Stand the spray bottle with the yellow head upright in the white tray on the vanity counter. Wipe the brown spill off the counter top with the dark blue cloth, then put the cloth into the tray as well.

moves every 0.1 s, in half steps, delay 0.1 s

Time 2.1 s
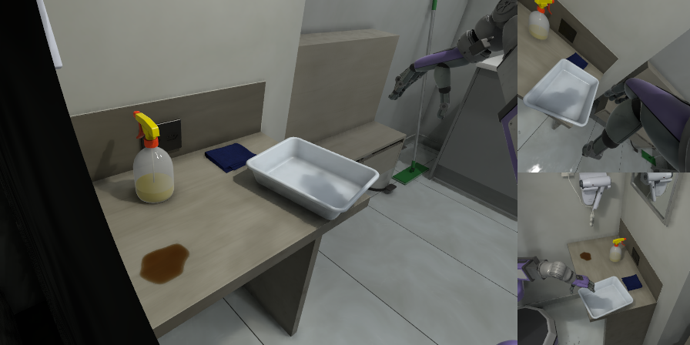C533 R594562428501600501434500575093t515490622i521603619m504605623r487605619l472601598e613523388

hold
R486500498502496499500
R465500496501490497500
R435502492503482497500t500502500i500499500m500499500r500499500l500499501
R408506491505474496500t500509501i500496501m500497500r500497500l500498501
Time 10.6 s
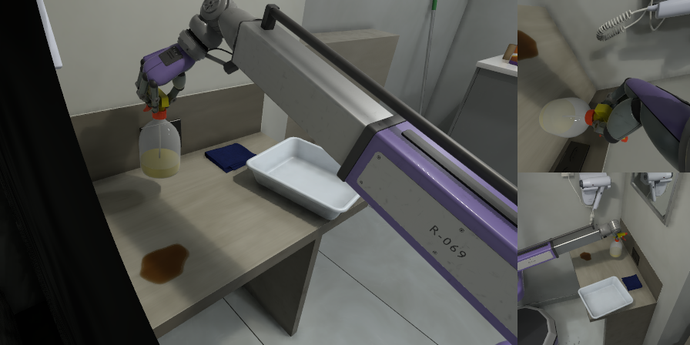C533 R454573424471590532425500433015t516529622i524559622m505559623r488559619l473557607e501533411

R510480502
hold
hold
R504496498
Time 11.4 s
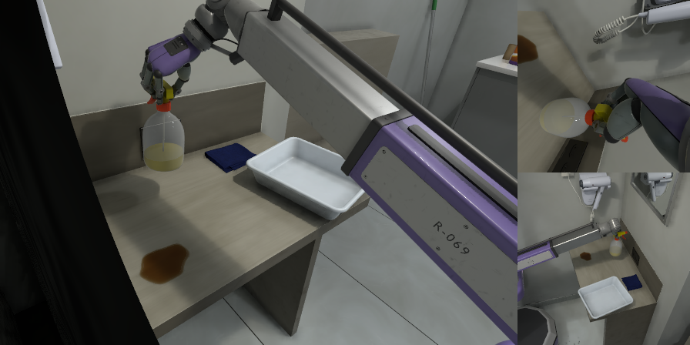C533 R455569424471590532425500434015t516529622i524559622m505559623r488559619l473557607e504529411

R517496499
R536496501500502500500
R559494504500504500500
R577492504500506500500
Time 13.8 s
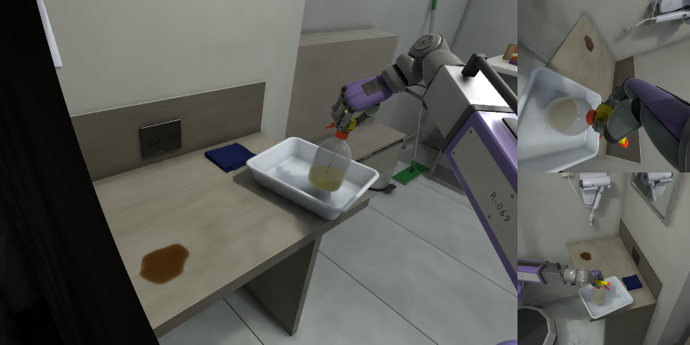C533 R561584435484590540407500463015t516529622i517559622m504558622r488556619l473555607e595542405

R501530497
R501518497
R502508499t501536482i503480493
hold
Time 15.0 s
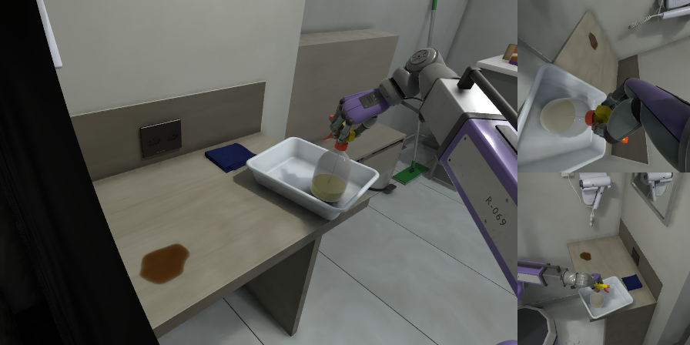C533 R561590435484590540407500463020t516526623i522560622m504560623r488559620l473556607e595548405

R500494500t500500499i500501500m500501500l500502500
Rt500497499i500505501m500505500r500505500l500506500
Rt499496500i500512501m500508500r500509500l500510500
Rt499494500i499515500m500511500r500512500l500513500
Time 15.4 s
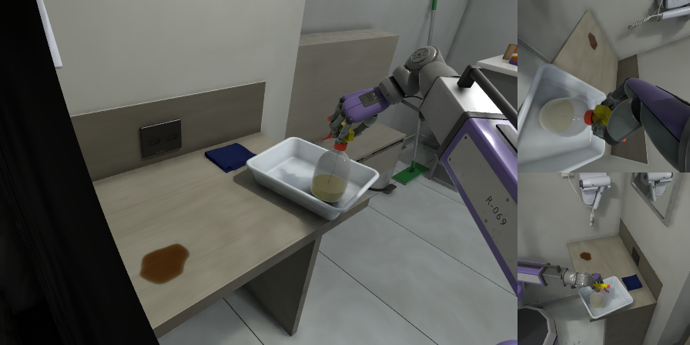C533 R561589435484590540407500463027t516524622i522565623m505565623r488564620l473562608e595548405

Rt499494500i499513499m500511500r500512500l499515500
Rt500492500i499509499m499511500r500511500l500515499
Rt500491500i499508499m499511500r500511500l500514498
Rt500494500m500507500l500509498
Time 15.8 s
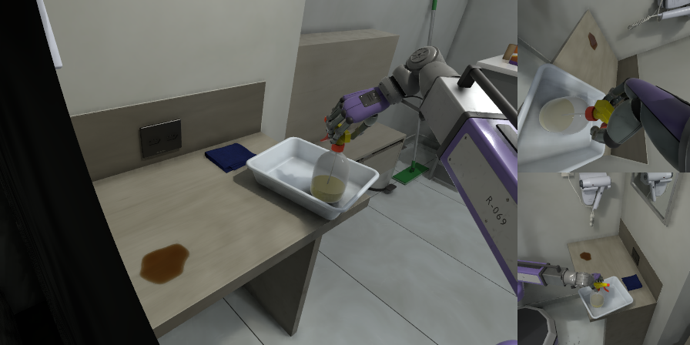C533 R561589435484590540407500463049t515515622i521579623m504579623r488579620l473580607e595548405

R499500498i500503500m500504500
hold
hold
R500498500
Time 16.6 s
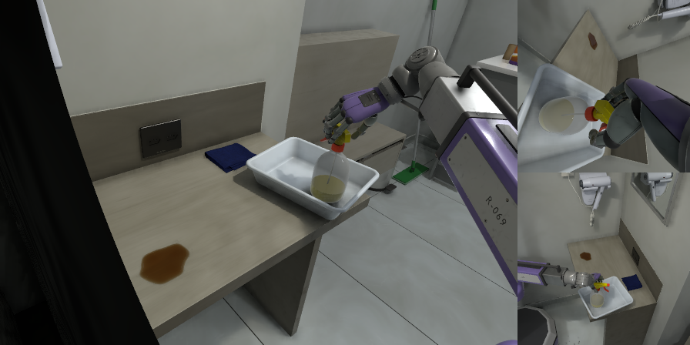C533 R561588435484590540407500463055t515512622i521582623m504583623r488583620l473584606e595547405

R495438485497506499500
R482434489495512498500i500501500
R453450504492518497500
R425476519490522498500t500499500m500501500r499501500l500501500
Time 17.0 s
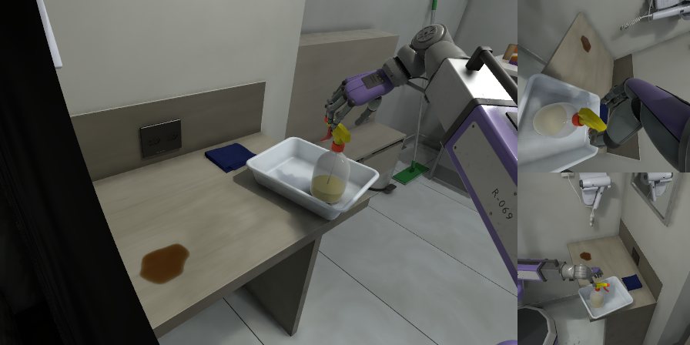C533 R559577432488591538405500469056t515512622i521583623m504583623r488583620l473584606e593539403

R402500536486526498500
R394518546486528498500i500501500
R393528553487528500500r500501500
R393530555487530501500t500499500m500501500l500501500
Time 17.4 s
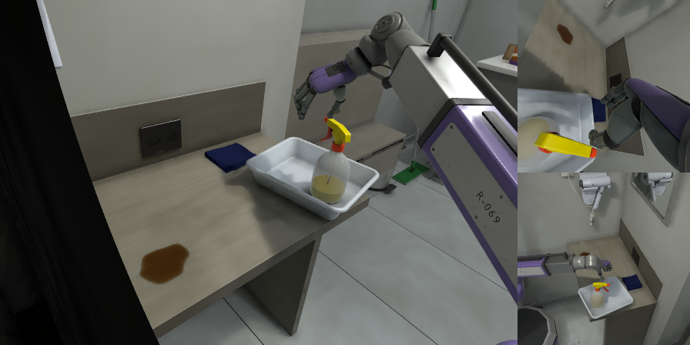C533 R537579441497595530401501489057t515512622i521584623m504584623r487584620l473585606e572537411

R398536555486530502500
R401540558486530502500i500501500m500501500r500501500
R407546562486526502500
R415548565488522503500t500499500m500501500l500501500
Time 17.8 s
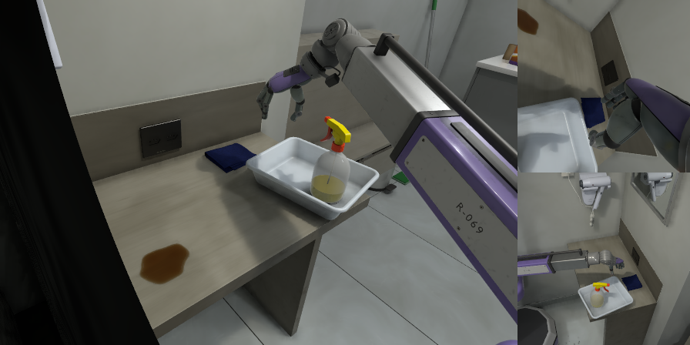C533 R519586451502598520400500507059t515511622i521584623m504584623r487585620l473586605e557541419

R420556565488520503500
R422564566488520503500t500499500i500501500m500501500r500501500
R430572567488520503500
R438576566489518505500t500499500i500501500m500501500r500501500l500501500
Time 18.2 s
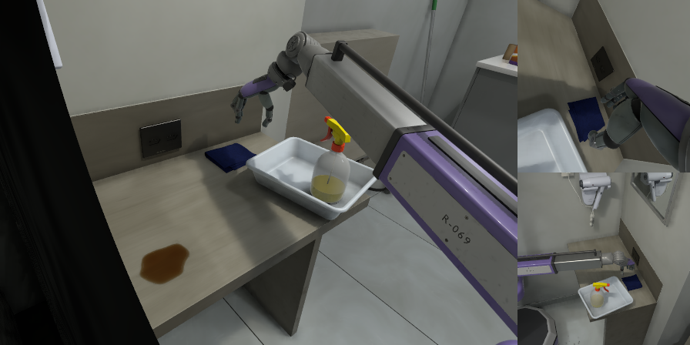C533 R501600466503600509403501523060t515510622i521585623m504585623r487586620l473586605e538553436

R449580556490518507500
R457580546492516506500
R474568530493512503500
R489550514
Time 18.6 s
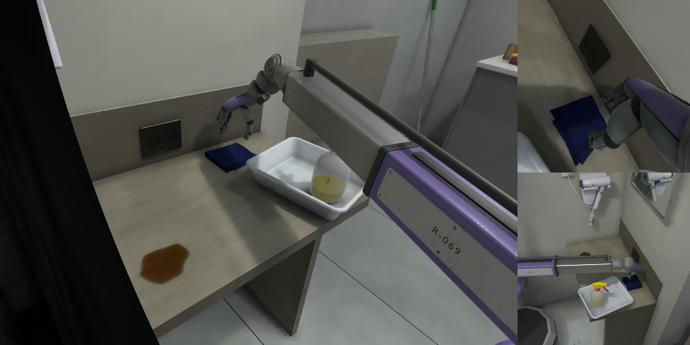C533 R492614475501600502405500533062t515509622i521586623m504586623r487586620l473587605e531563445

R500528504
R502510499501502502500
R502500499
hold
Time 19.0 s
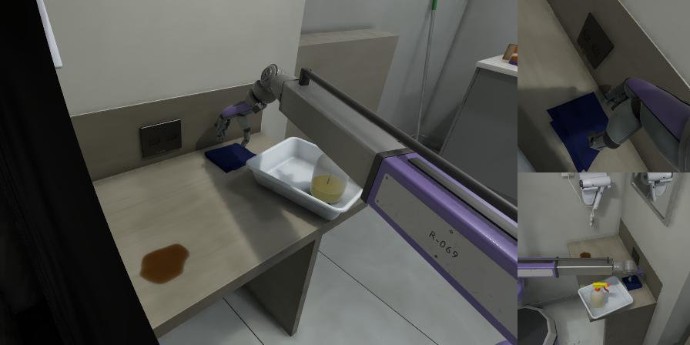C533 R491619476500600501406500535062t515509622i521586623m504586623r487586620l473587605e530570447

hold
R501510497
R499524494500498500500
R498538492
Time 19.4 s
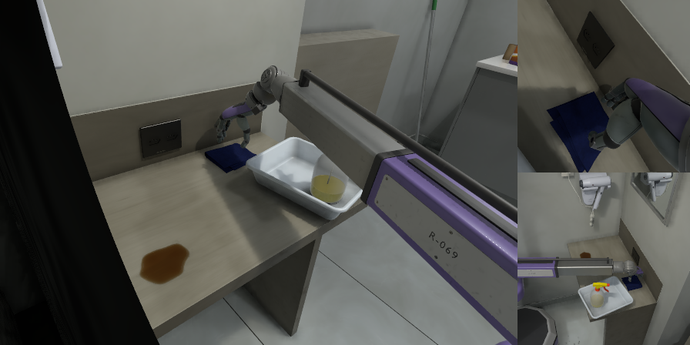C533 R491621475500600501406500534062t515509622i521586623m504586623r487586620l473587605e529572447

R499544489
R502538490
R505526491
R505514496
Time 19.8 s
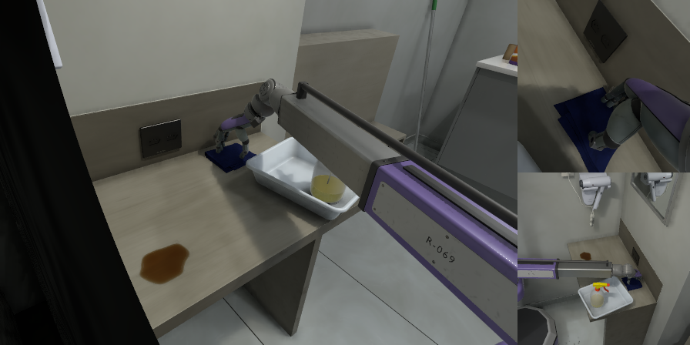C533 R491629474500600501406500534062t515509622i521586623m504586623r487586620l473587605e530579445

R503504497
Rt501499500
R501500497500498500500
hold
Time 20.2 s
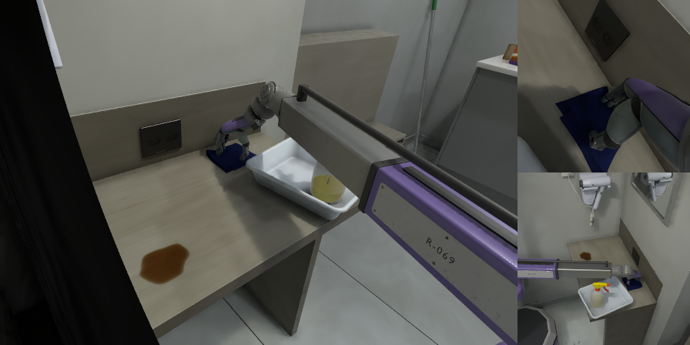C533 R491630474500600501406500534061t514510622i521586623m504586623r487586620l473587605e530579445

Rt501498501
R502502499
Rt501498501
Rt501502500i500495500m500497500r500497500l500497501
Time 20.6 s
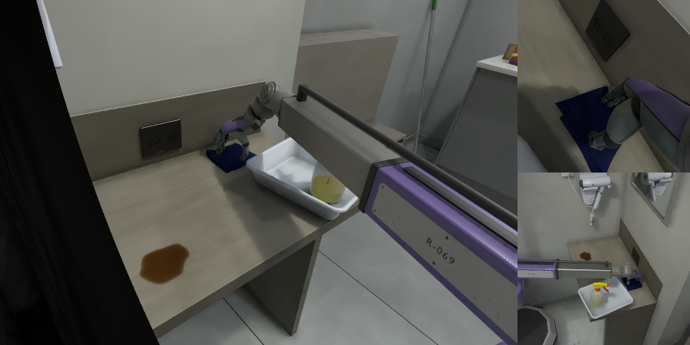C533 R491630474500600501406500533061t515510622i521586623m504586623r487586620l473587605e530579445

Rt500504500i500494500m500495500r500496500l500496501
Ri500494500r500496500l500496501
Ri500494500m500495500r500495500l500496501
R502504499i500494500m500495500r500495500l500498501
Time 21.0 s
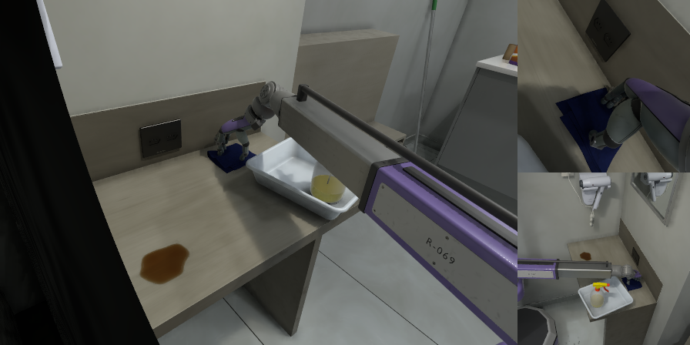C533 R491630474500600501406500533055t514511622i521581623m504582623r487582620l473583606e530579445

Rt501504500i500494500m500495500r500495500
Rt501505500i500495500m500495500r500495500l500497501
Rt501506500i500495500m500495500r500495500l500496501
Ri500495500m500495500r500494500l500495501
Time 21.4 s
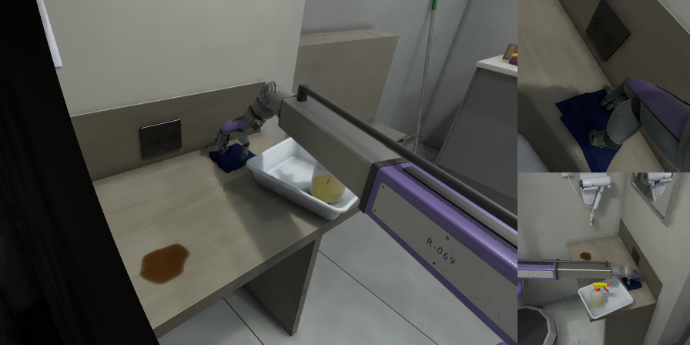C533 R491630474500600501406500533049t515513622i521576623m504577623r487576620l473580607e530579445

Rt500506500i500495500m500495500r500494500l500495501
Rt500506500i500495500m500495500r500494500l500495501
R499502498t500506500i500495500m500495500r500494500l500495500
Rt500506500i500495500m500495500r500494500l500496500
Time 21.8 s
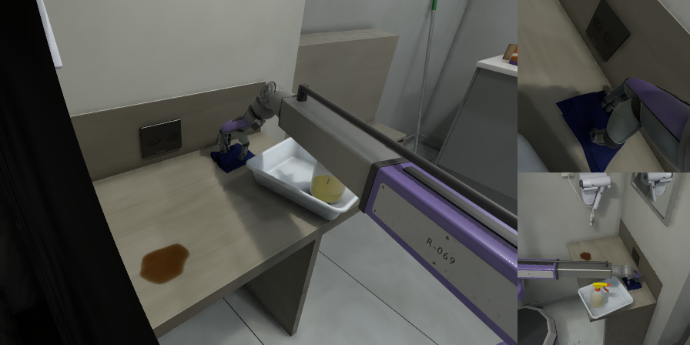C533 R491630474500600501406500533040t514516622i521570623m504571623r487568620l473573608e530579445

R500504500t501507500i500494500m500495500r500494500l500496500
R502504499t501507500i500494500m500495500r500494500l500494500
Rt501507499i500493499m500495500r500494500l500494500
Rt500508499i500493499m500495500r500494500l500495500
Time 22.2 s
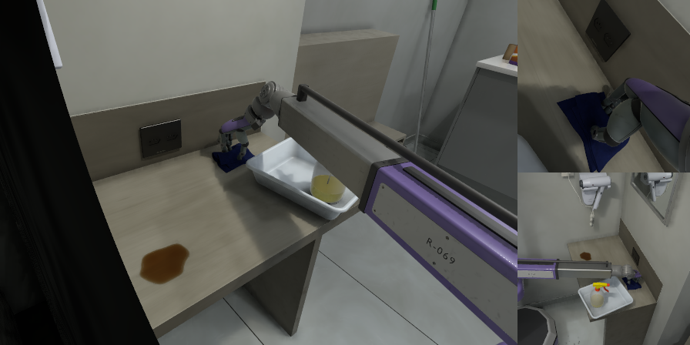C533 R491630473500600501406500533031t515520623i521565623m504566623r487562620l473568608e530579445

Rt500508499m500495500r500494500l500496500
Rm500495500r500493499l500496500
Rt501506500i500497499m500495500r500493499l500496500
Rt501506500i500495499m500495500r500494500l500495500
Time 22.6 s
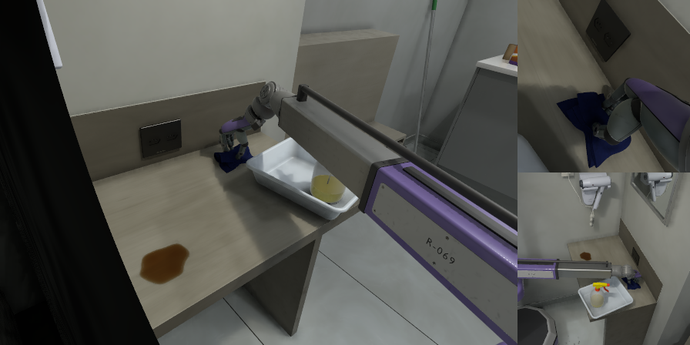C533 R491630473500600501406500533020t514525622i521560622m504561623r487554620l473562608e530579445

Rt501507500i500496499m500495500r500495500l500495500
Rt500508500i500501500m500495500r500496500l500495500
Rt500503500i500499500m500495500l500495499
Rt500502499i500496499m500494500l500495499
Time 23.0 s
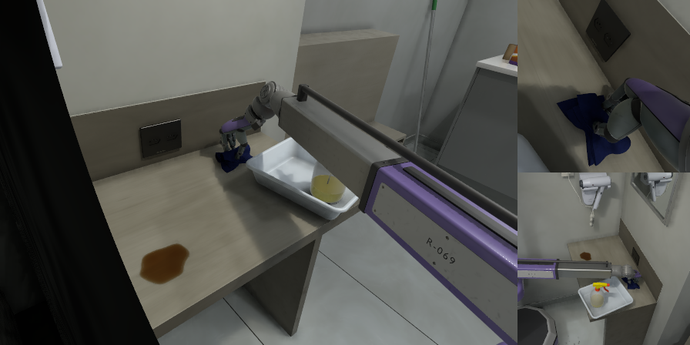C533 R491630473500600501406500533014t515528623i521558622m504556623r487549620l472557607e530579445

R500504500m500493499l500496499
Ri500495499m500493499l500499500
Ri500495499m500496499l500499500
Rm501499499l500498500
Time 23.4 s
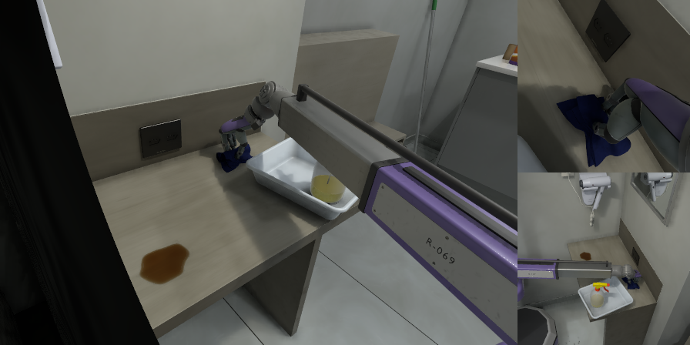C533 R491630474500600501406500533011t515527622i521554621m503551624r487548620l472553607e530579445

Ri500495499
Rt501513497m501495498
Rt503530489i498488495m501490496l500499500
Rt506543478i498480490m501485493
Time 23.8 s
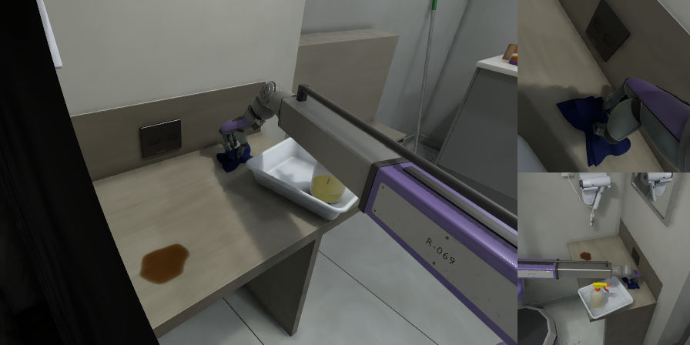C533 R491630474500600501406500533009t515528622i522552620m504551624r487548620l472550606e530579445

Rt507546473i498476488m501483491
hold
hold
Rt508545473i498476487
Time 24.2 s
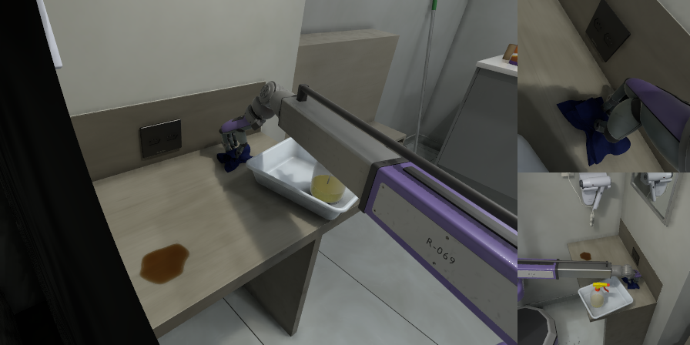C533 R491630473500600501406500533006t514531622i521551620m504551624r487548620l472550606e530579445

hold
R500498500t508546473
R502486499
R504470498i497475486
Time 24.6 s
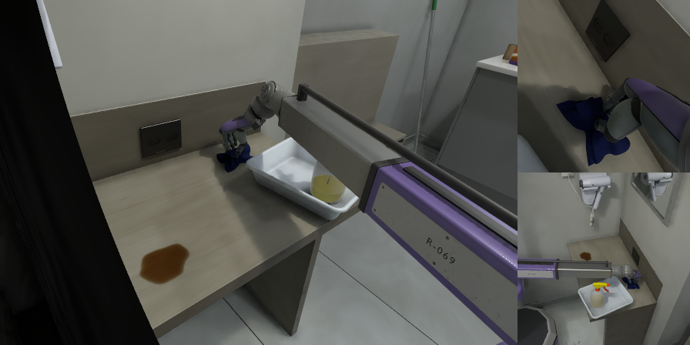C533 R491629474500600501406500533005t515532622i521552620m504552625r487548620l472550606e530578445

R501440493i497474486
R499412483
R494400472
R490402467t508546472
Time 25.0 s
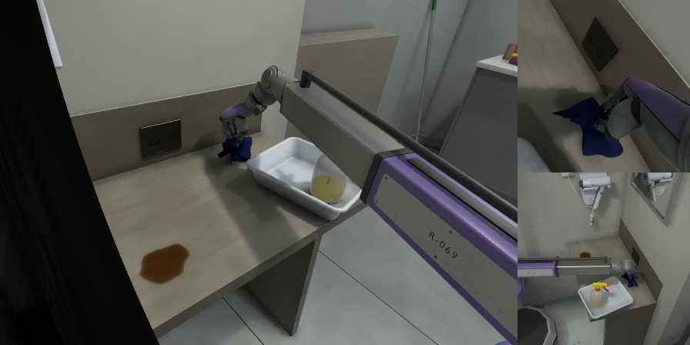C533 R491616472500600501406500533005t515532622i522552620m504552625r487548620l472550606e530570444

R490420467
R494442472
R498466481m502481490
hold
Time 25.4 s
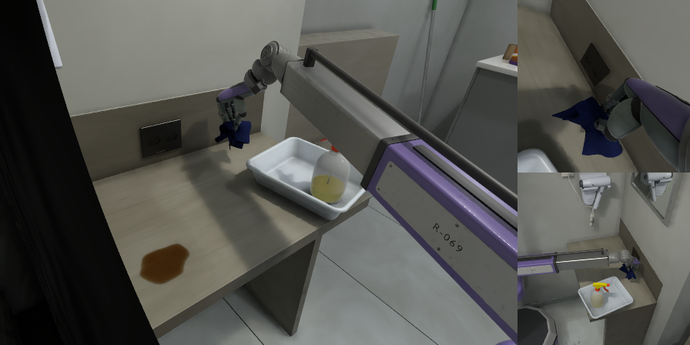C533 R489601465500600501406500533005t515532622i522552620m504553625r487548620l472550606e528554437

R501496497
hold
hold
hold
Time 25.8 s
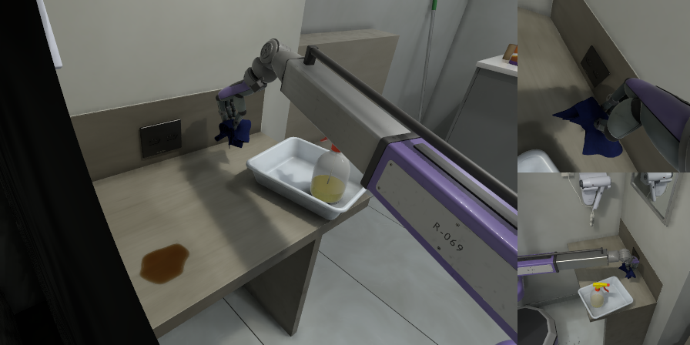C533 R489601465500600501406500533005t514532622i522552620m503552625r487548620l472550606e528554437

hold
R504496498
hold
hold
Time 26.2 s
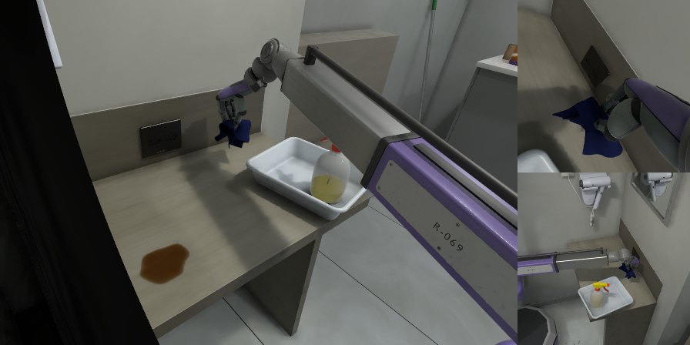C533 R489601465500600501406500533005t514532622i522552620m503552625r487548620l472550606e528554437

hold
hold
hold
R502506479500498500500
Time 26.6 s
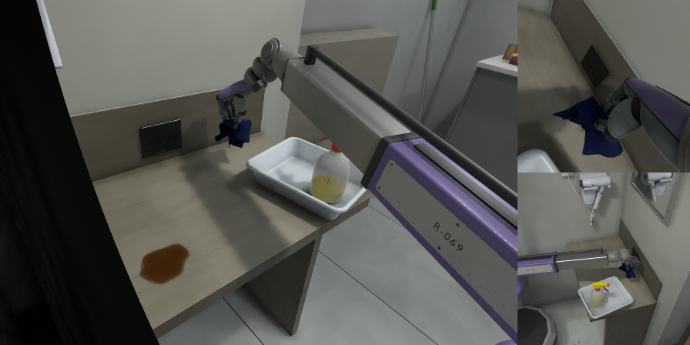C533 R489601465500600501406500533005t515532622i522552620m503552625r487548620l472550606e528554437

R500516456500494500500
R499526430500488500500
R496534414500484500500
R494538404500482500500
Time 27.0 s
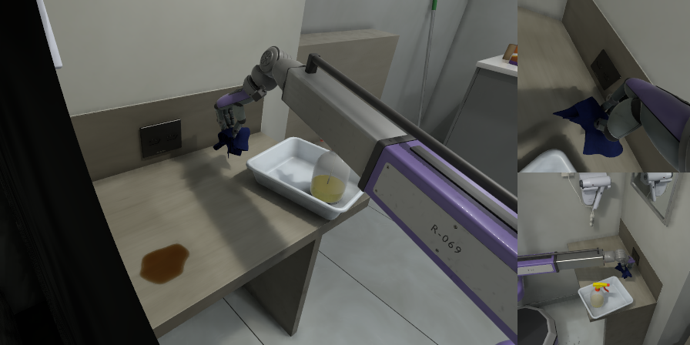C533 R488605455500600501404500528005t515532622i521553620m503552625r487548620l472550606e529557431

R492538400500482500500
R492534396499480498500
R494532395497480499500
R492526391498480501500
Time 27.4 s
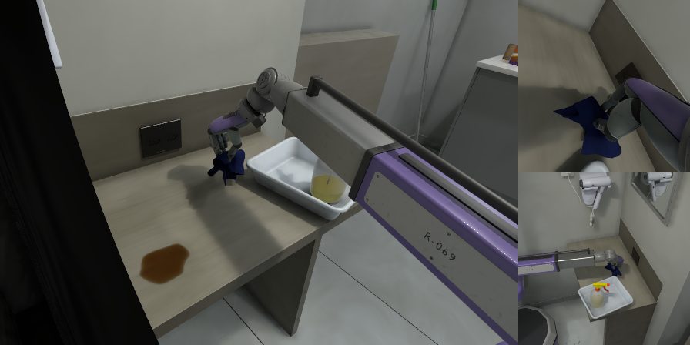C533 R487614432501600502401500513005t516532622i521553620m503552625r487548620l472550606e528565411

R494522391498482501500
R493514389500480500500
R491508388500476500500
R486496388498474501500
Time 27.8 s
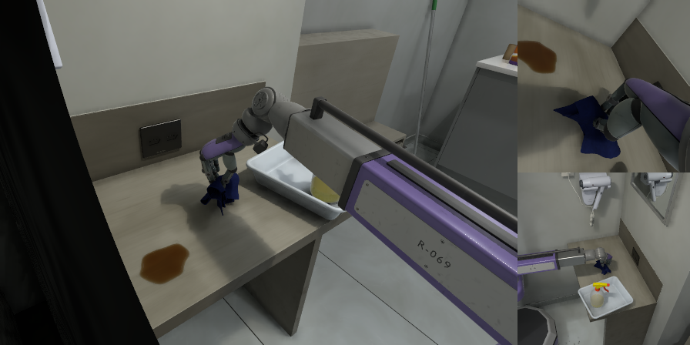C533 R485617412500600502400500501005t516533622i521553620m503552625r487548620l472550606e528568397

R484490388497474499500
R484488393497474499500
R482492394498474501500
R482510403498474501500
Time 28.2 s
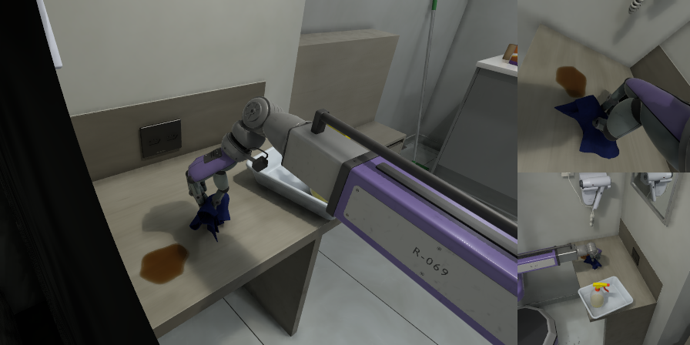C533 R482616387500600502402500481005t518533622i521553621m503551625r487548620l472550606e525568378

R482530413498476501500
R488546440497480499500
R494550463497486499500
R499542483500490500500
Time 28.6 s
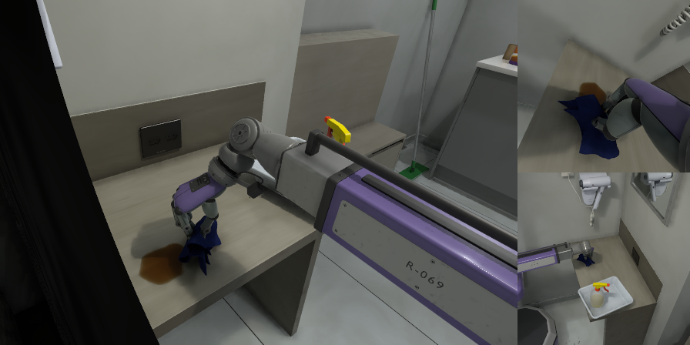C533 R479623374500600501405501468004t519533622i521553621m503551625r487548620l472550606e522572370

R501530493
R502514499
hold
hold
